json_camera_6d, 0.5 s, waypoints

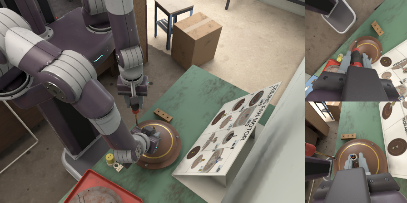R 5 123 861, 34 -7 94, 87 39 -29, 18. L -63 7 823, 0 60 80, 100 4 -4, 33. Base. Camera 865, 0 -60 -80
{"right": {"position": [0.005, 0.123, 0.861], "rotation": [0.347, -0.917, -0.197, 0.874, 0.392, -0.287], "gripper": 0.018}, "left": {"position": [-0.063, 0.007, 0.823], "rotation": [0.056, -0.798, 0.600, 0.998, 0.043, -0.037], "gripper": 0.033}, "base": [0.000, 0.000, 0.000]}

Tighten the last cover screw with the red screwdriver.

{"right": {"position": [0.005, 0.123, 0.861], "rotation": [0.347, -0.917, -0.197, 0.873, 0.393, -0.288], "gripper": 0.000}, "left": {"position": [-0.063, 0.010, 0.829], "rotation": [0.205, -0.780, 0.591, 0.979, 0.161, -0.127], "gripper": 0.023}, "base": [0.000, 0.000, 0.000]}
